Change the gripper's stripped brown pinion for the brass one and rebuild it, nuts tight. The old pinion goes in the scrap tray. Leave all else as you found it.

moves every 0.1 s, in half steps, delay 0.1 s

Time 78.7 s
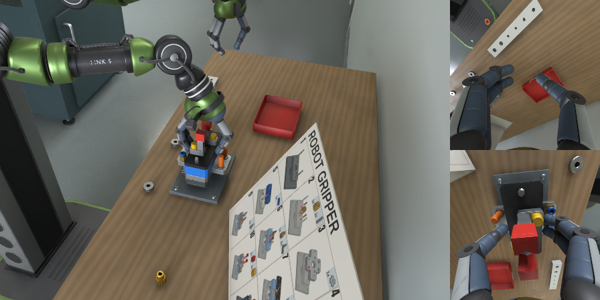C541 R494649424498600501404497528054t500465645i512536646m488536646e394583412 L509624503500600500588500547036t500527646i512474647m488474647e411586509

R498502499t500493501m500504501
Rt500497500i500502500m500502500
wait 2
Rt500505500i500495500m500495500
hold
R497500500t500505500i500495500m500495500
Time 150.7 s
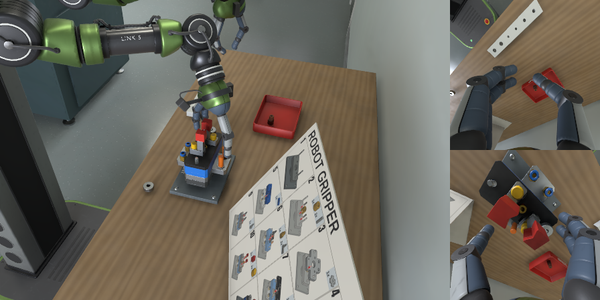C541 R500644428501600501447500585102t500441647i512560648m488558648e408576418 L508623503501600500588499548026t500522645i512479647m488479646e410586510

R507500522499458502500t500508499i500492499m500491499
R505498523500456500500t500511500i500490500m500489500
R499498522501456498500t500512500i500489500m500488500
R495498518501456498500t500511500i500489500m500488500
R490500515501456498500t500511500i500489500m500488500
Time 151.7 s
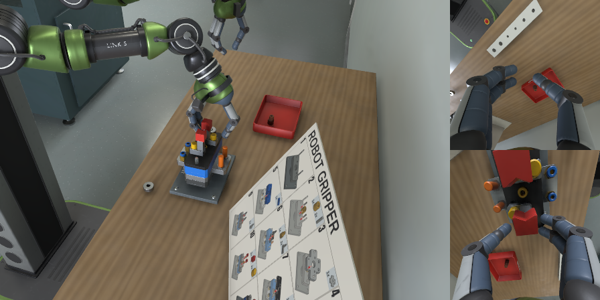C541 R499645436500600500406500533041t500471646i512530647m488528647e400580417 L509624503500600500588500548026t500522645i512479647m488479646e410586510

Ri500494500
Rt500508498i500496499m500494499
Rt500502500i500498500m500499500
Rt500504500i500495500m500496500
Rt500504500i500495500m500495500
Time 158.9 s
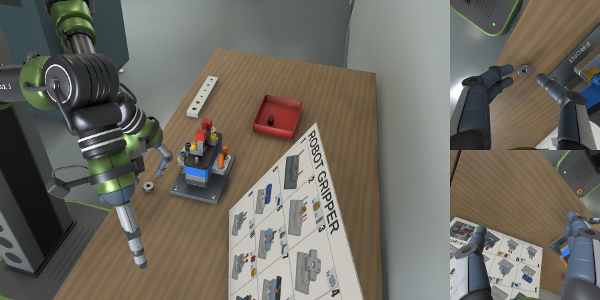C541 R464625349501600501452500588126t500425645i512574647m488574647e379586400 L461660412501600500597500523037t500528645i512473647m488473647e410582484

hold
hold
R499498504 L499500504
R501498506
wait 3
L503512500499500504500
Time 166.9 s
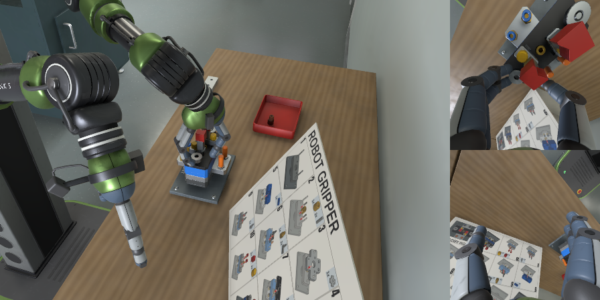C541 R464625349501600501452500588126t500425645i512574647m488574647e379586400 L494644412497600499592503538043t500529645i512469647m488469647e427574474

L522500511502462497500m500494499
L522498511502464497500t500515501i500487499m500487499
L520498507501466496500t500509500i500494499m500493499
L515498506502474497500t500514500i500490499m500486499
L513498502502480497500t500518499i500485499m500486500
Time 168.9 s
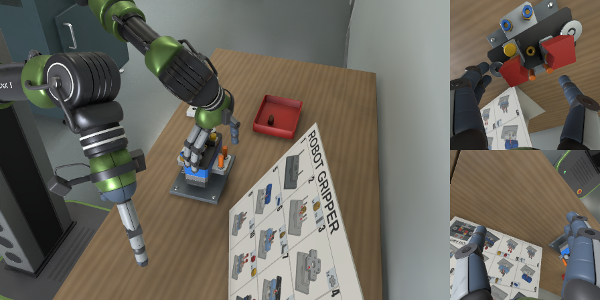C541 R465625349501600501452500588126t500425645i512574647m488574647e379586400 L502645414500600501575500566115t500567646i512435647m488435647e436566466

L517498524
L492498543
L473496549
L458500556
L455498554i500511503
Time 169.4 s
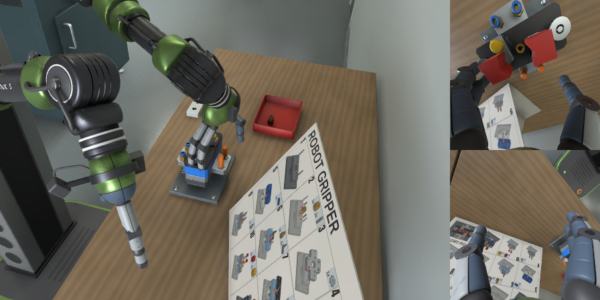C541 R464625349501600501452500588126t500425645i512574647m488574647e379586400 L501645420501600500574499567120t500567646i512425644m488433646e432572473

L453500533i500513503
L458500504m500509503
L481500455i500501500m500510503
L505500420i500498500m500504501
L514498429m500501500
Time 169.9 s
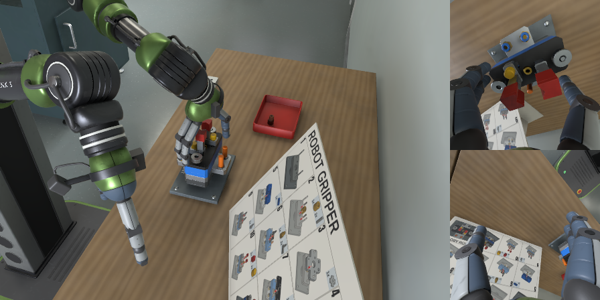C541 R465624350501600501452500588126t500425645i512574647m488574647e379586400 L495645417501600500575499566114t500567646i512436647m488435647e430572472

L508498461i500498500
hold
Lm500499500
L497496508
hold
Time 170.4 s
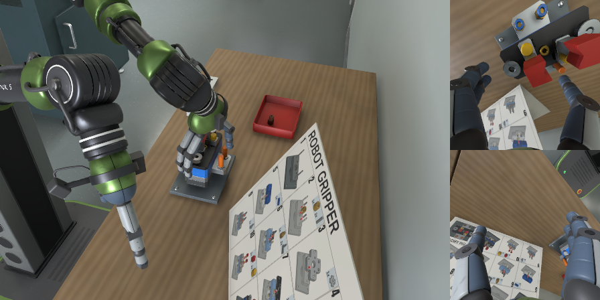C541 R465625349501600501452500588126t500425645i512574647m488574647e379586400 L496645412500600500575499566115t500567646i512434647m488435647e432569467

hold
L529500504
L556500508
L555498522
L529498535
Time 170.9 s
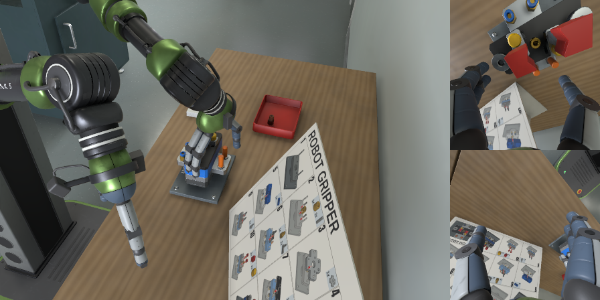C541 R465625349501600501452500588126t500425645i512574647m488574647e379586400 L503645413500600500575500566115t500567646i512434647m488434647e437565465

L493498544
L470496550
L452498557
L450496557i500511503
L453498535i500512503m500502500
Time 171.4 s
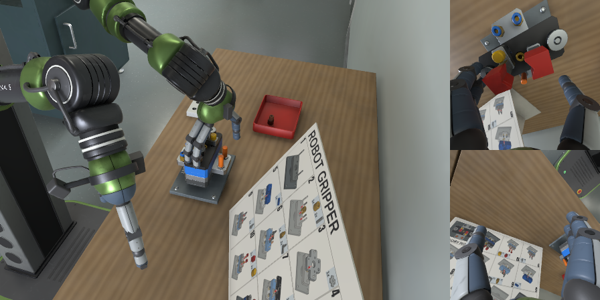C541 R464625349501600501452500588126t500425645i512574647m488574647e379586400 L498645422501600500574499567121t500567646i512432646m488427645e430574475

L461496507i500505501m500509502
L494498464i500500499m500509502
L529498435i500498500m500503501
L552498436m500500501
L553498459m500499500
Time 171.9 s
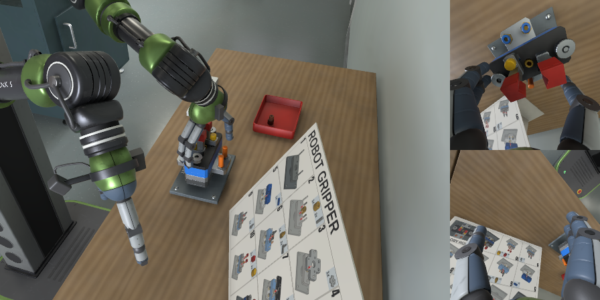C541 R465624349501600501452500588126t500425645i512574647m488574647e379586400 L498645417501600500575500566114t500567646i512435647m488436647e430572473

L537498497
L518498523
L494498543
L474496550
L460498557
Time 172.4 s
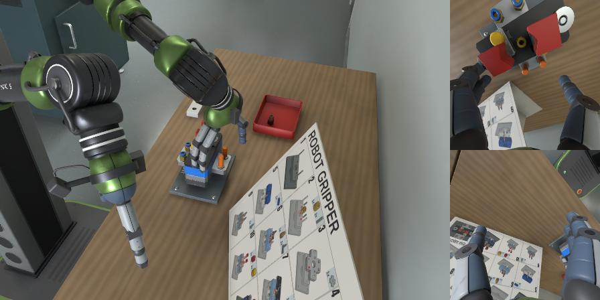C541 R464625349501600501452500588126t500425645i512574647m488574647e379586400 L503645418501600500574500567120t500567646i512425644m488435647e434570470

L455496557i500511503
L456500535i500512503
L460500508i500505501m500510503
L491500467i500501500m500511503
L527500438i500498500m500504501
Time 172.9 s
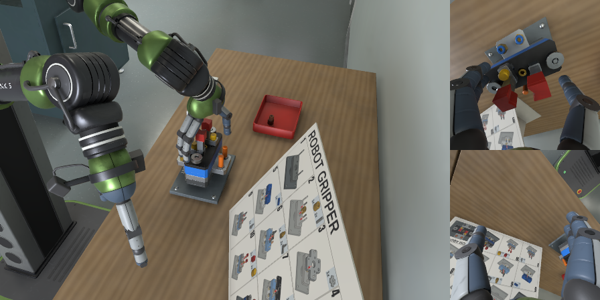C541 R464624349501600501452500588126t500425645i512574647m488574647e379586400 L495645423501600500575499566115t500567646i512437647m488433646e427576478

L551498438m500501500
L555498460m500498500
L541498494
L519496521
L493496541
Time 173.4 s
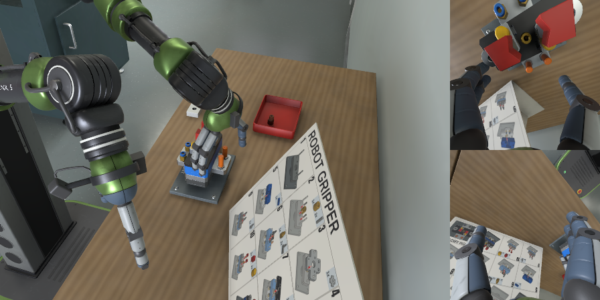C541 R465625348501600501452499588126t500425645i512574647m488574647e379586400 L505645415500600500575500566115t500567646i512435647m488434647e437566467

L473498549
L458500556
L454500555i500512503
L454500534i500513503m500502500
L458500507m500510502
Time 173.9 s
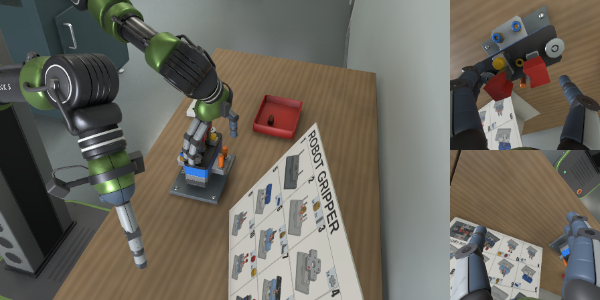C541 R464625349501600501452500588126t500425645i512574647m488574647e379586400 L498645423501600500574499567121t500567646i512433646m488425644e430573475

L493500465i500501500m500511503
L529500435i500498500m500505501
L552498436m500501501
L553496459m500499500
L537496497
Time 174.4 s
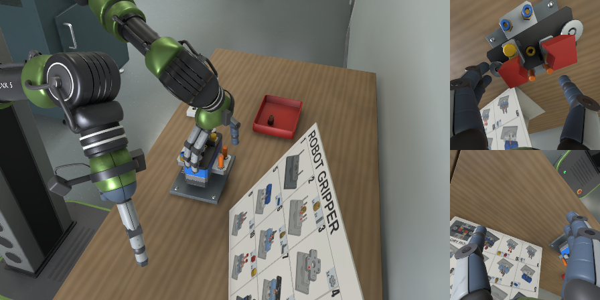C541 R465625349501600501452500588126t500425645i512574647m488574647e379586400 L501645414500600500575500566114t500567646i512435647m488436647e434568468

L517494524
L492496543
L473496549
L456500555
L451498556i500510503
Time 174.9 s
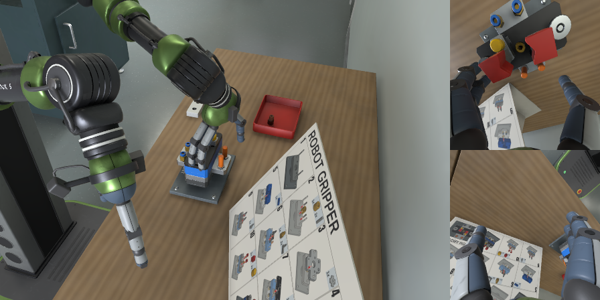C541 R464625349501600501452500588126t500425645i512574647m488574647e379586400 L502645418501600500574500567120t500567646i512425644m488435647e435569470

L451500534i500512503
L457500506i500506501
L481500455i500501500m500509502
L504498417m500503501
L513496426i500498500
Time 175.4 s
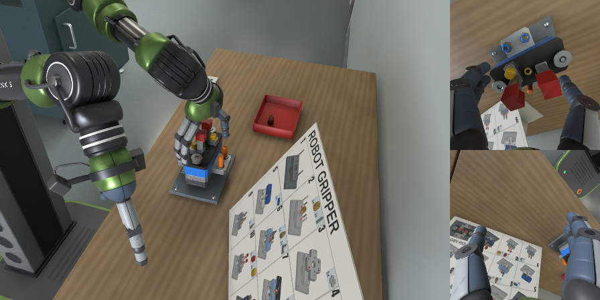C541 R464624350501600501452500588126t500425645i512574647m488574647e379586400 L495645417501600500575500566114t500567646i512436647m488435647e430572472

Lm500499500
L500498490
hold
hold
L527500510
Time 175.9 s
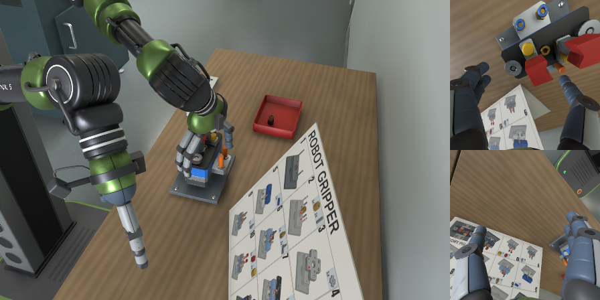C541 R465625349501600501452500588126t500425645i512574647m488574647e379586400 L496645411500600500575499566115t500567646i512435647m488435647e432569467

L555500512
L555498522
L530498531
L496498541
L471496548
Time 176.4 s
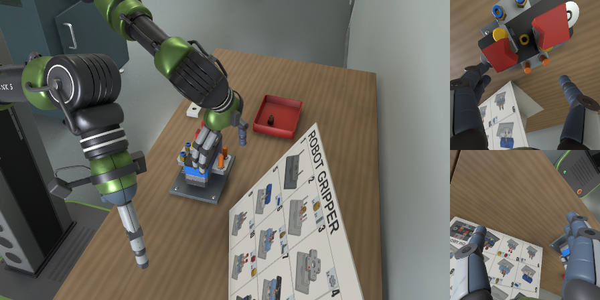C541 R465625349501600501452500588126t500425645i512574647m488574647e379586400 L504645415500600500575500566116t500567646i512434647m488435647e437566466

L455496557
L452496557i500509502
L456498535i500510502
L461500507i500503501m500508502
L494500464m500508502
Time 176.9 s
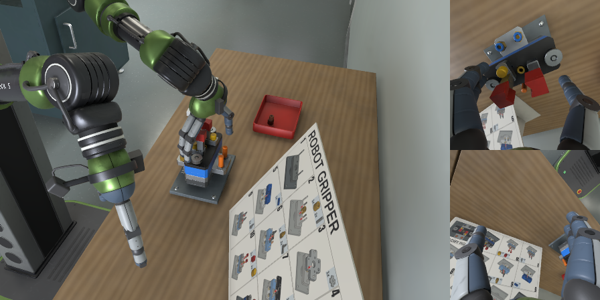C541 R464624349501600501452500588126t500425645i512574647m488574647e379586400 L496644424501600500575499567116t500567646i512436647m488431646e428575477

L529498435i500498500m500503501
L551496438m500501500
R498500499 L553498464m500499500
L539498500
L519498525
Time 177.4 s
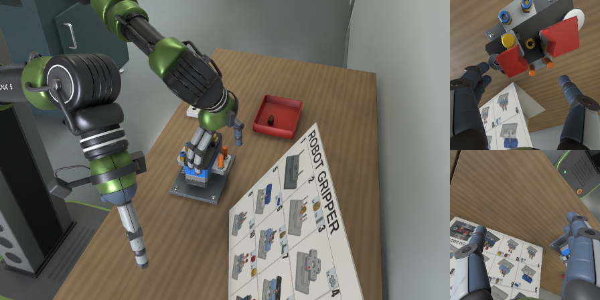C541 R465625349501600501452500588126t500425645i512574647m488574647e379586400 L503645413500600501575499566115t500567646i512435647m488435647e435567467

L493496541
L471496548
L456498555i500506501
L453498553i500511503
L451500534i500511503
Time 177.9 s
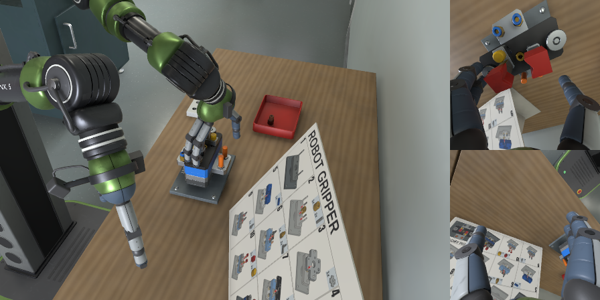C541 R464625349501600501452500588126t500425645i512574647m488574647e379586400 L500644421501600500574499567121t500567646i512430645m488428645e432572473

L459500506i500504501m500509502
L493502465i500500501m500509502
L531504436i500498500m500503501
L555500439m500500501
L555498463m500499500
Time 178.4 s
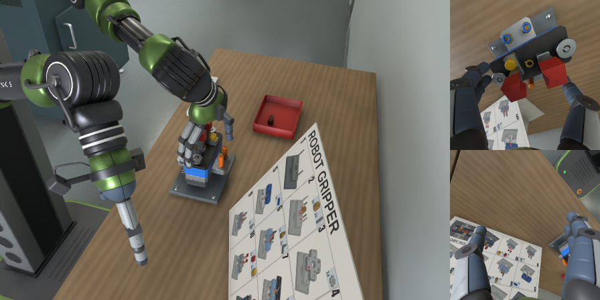C541 R465624349501600501452500588126t500425645i512574647m488574647e379586400 L499645416500600500575500566115t500567646i512435647m488435647e433569469

L538496498
L517496524
L492496543
L471498551
L456500555i500505501
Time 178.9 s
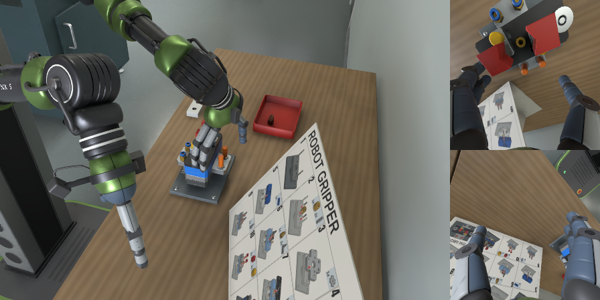C541 R465625349501600501452500588126t500425645i512574647m488574647e379586400 L504645417501600500574500567119t500567646i512427645m488435647e436568468

L453500553i500512503
L453502533i500512503
L458500504i500505501m500510503
L492498463i500500501m500510503
L527498434i500498500m500503501
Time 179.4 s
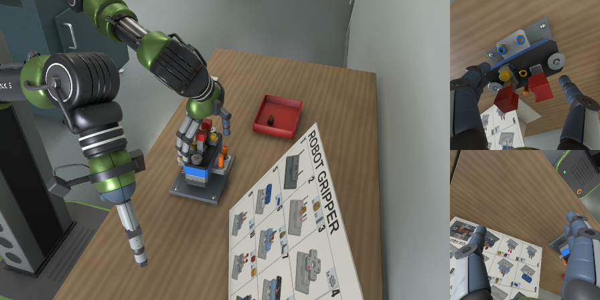C541 R464624349501600501452500588126t500425645i512574647m488574647e379586400 L494645423501600500575499567114t500567646i512437647m488434646e427576478

L552496436
L555498460m500498499
L538498498
L519496525
L490496545
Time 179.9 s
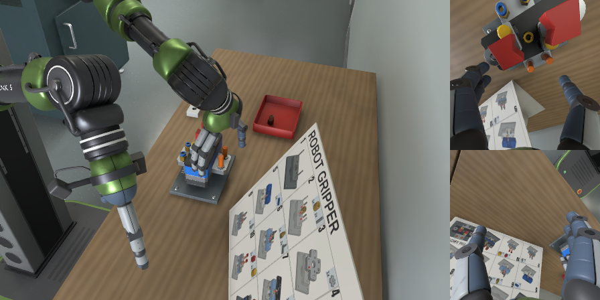C541 R465625348501600501452499588126t500425645i512574647m488574647e379586400 L504645413500600500575500566115t500567646i512435647m488435647e437565465

L471494551
L457498558
L455498554i500510502
L454500534i500510502
L458502504i500504501m500510503
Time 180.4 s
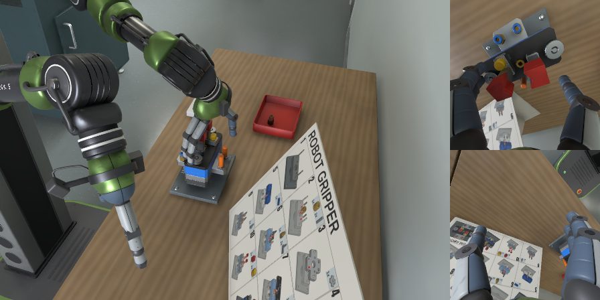C541 R464625349501600501452500588126t500425645i512574647m488574647e379586400 L498644423501600500574500567120t500567646i512434646m488426644e430574475

L481502455i500500501m500510503
L504500417i500498500m500503501
L513498426
L508498461m500498500
hold
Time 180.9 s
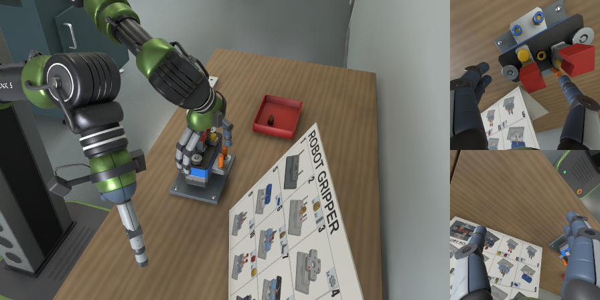C541 R465625349501600501452500588126t500425645i512574647m488574647e379586400 L496645412500600500575499566115t500567646i512435647m488436647e431570468

L498496503m500499500
hold
hold
hold
L529500504
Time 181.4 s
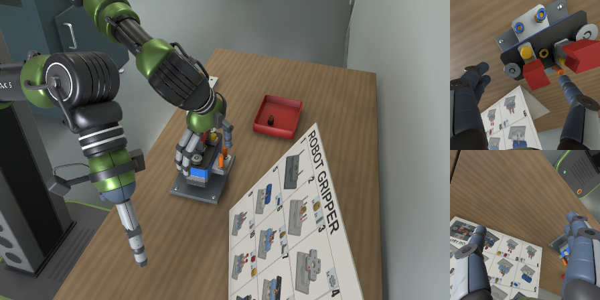C541 R464624349501600501452500588126t500425645i512574647m488574647e379586400 L496645412500600500575500566115t500567646i512434647m488434647e432569467

L554498511
L554498524
L532496535
L499498543
L475496549
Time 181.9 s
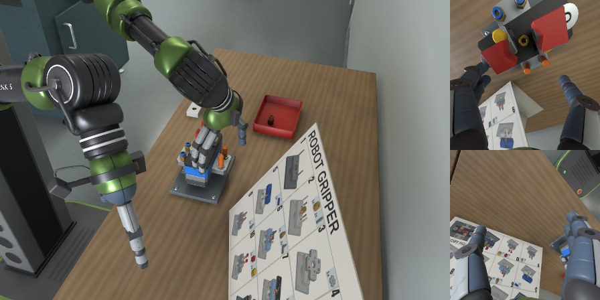C541 R465625349501600501452500588126t500425645i512574647m488574647e379586400 L504645416501600500575500566118t500567646i512430645m488434647e436568468

L458498556i500505501
L452496554i500510503
L451498534i500512503
L458500507i500506502m500510503
L491500464i500501500m500510502
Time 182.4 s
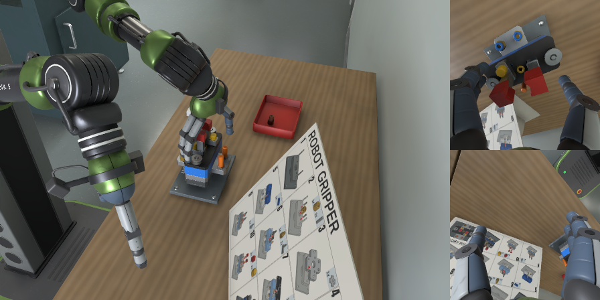C541 R464625349501600501452500588126t500425645i512574647m488574647e379586400 L496644424501600500575500567117t500567646i512436647m488431646e428575477

L528500436i500498500m500503501
L551498438
L554498462m500498500
L540496496
L520496524
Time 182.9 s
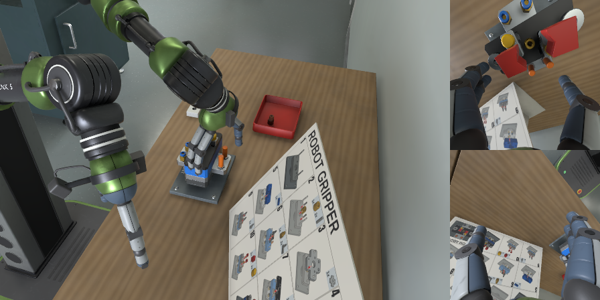C541 R465625348501600501452500588126t500425645i512574647m488574647e379586400 L504645413500600501575500566115t500567646i512435647m488435647e437566466

L493496541
L474498548
L456500555
L451500556i500510502
L451502534i500512503
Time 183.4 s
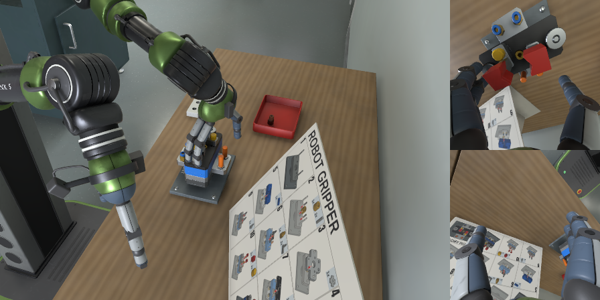C541 R464625349501600501452500588126t500425645i512574647m488574647e379586400 L499643421501600499574500567120t500567646i512431646m488429645e430574475

L457508506i500506501m500506502
L489506463i500501500m500508502
L523502436i500498500m500504501
L530498443m500501500
L518498471
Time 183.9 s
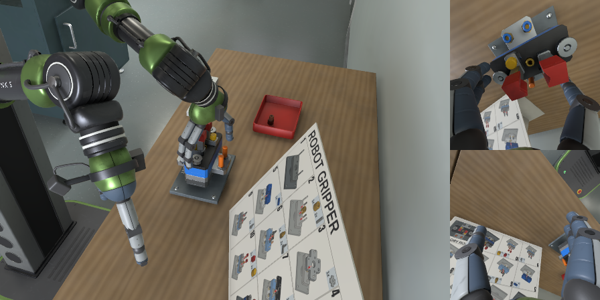C541 R465625349501600501452500588126t500425645i512574647m488574647e379586400 L498645415500600500575500566115t500567646i512435647m488435647e432570469

hold
hold
hold
hold
hold
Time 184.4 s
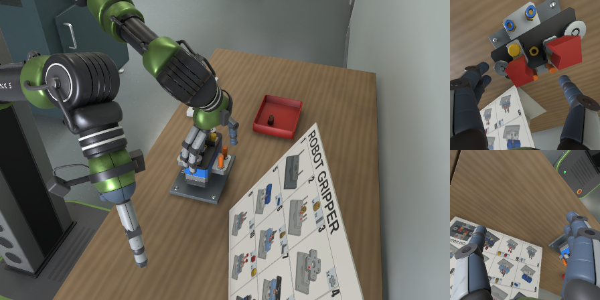C541 R464624349501600501452500588126t500425645i512574647m488574647e379586400 L499645415500600500575500566115t500567646i512434647m488435647e433569468

L501500498
hold
hold
hold
hold
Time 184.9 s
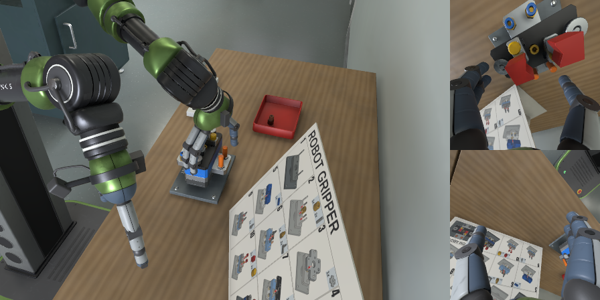C541 R465625349501600501452500588126t500425645i512574647m488574647e379586400 L499645414500600500575500566115t500567646i512434647m488435647e433569468

L496498502500506500500t500498500i500502500m500502500
L494498501500514500500t500489502i500508502m500509502
L491498499500524500500t500495500i500505500m500505500
L490496498500532500500t500493500i500508500m500508500
L486496495500536500500t500492499i500509499m500509499
